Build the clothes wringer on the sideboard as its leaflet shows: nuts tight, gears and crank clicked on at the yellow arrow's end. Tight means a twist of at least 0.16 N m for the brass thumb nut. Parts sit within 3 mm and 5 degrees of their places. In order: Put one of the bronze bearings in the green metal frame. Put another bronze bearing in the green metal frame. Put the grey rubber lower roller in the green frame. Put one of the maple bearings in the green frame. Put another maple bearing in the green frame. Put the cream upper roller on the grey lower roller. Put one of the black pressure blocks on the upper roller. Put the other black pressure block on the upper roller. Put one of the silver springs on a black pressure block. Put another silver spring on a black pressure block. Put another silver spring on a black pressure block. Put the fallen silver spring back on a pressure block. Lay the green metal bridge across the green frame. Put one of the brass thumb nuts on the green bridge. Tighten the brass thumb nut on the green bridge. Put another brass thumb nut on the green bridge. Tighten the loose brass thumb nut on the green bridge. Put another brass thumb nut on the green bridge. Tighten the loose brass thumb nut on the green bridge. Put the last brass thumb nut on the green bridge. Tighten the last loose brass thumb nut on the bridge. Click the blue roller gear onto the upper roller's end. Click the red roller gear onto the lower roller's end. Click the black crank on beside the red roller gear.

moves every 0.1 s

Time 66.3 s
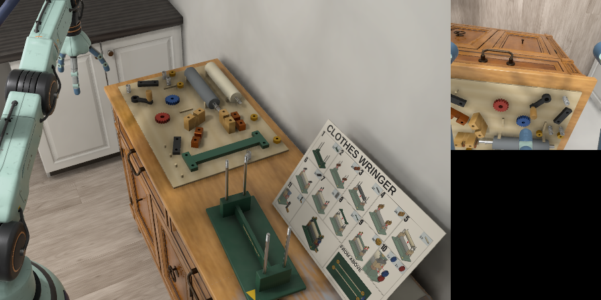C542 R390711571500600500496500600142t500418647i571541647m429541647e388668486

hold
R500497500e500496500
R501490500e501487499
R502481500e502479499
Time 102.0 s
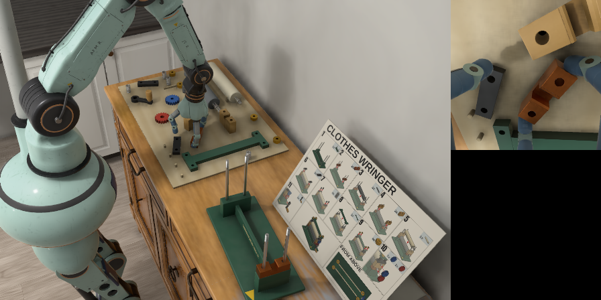C542 R473758556486599503597514481083t500455646i545525647m456524647e448619531

hold
hold
Rt500501500
hold
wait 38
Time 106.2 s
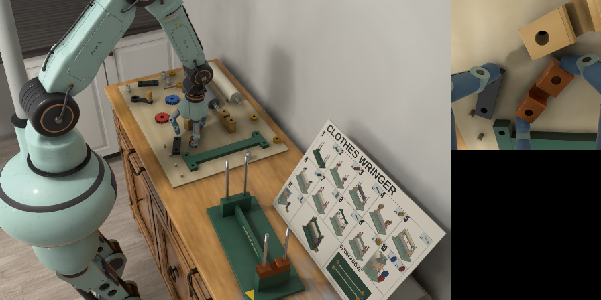C542 R473758556486599503597514481076t500461645i545522646m456521646e448619531

R501492499
R503483496500502500500
R507474485500506499500
R513468472500511499500
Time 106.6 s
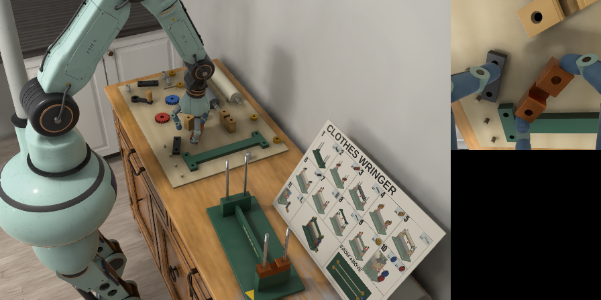C542 R475750552487599504596513475076t500461645i545521646m456520646e445615527

R518463460500515499500
R521462454499518500500
R520463451499519500500
R521463450499519499500
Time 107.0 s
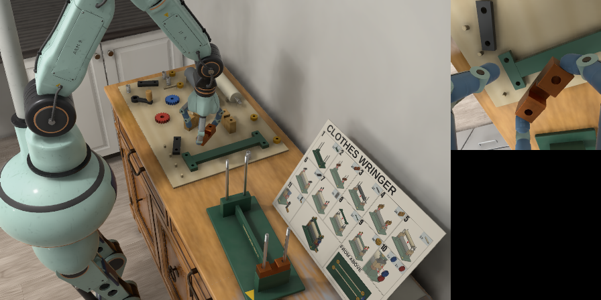C542 R484734532489599507586513451076t500461645i545521646m456520646e439605512

R521464452499519500500
R522464452499520500500
R523465452499520500500
R523466452499519500500
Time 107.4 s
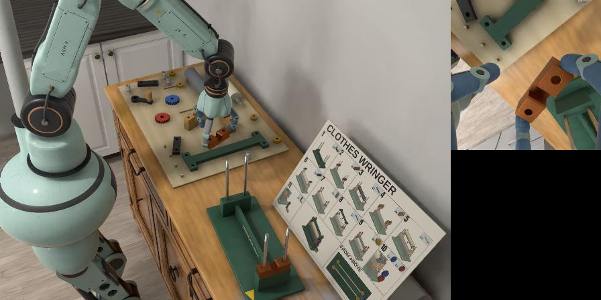C542 R493718511492599510568513428076t500461645i545521646m456520646e432600501

R523465452499519500500
R523463452500519500500
R521465454500518501500
R520469456500517501500
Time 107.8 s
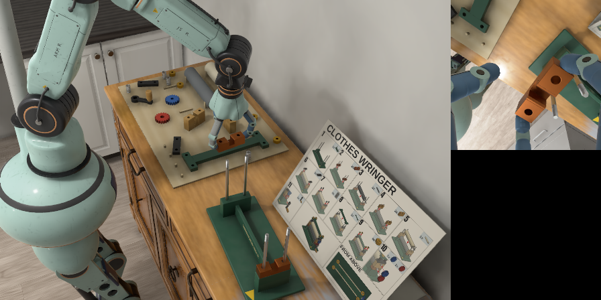C542 R503703490494599513545515412076t500461645i545521646m456520646e431599494

R516480465500513501500
R512492475499509500500
R507504487499505500500
R503511496
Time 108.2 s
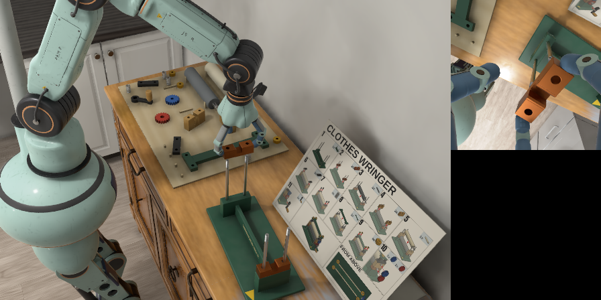C542 R507701481495599514534515407076t500461645i545521646m456520646e434601490

R501508500499501500500
R500502500
hold
hold
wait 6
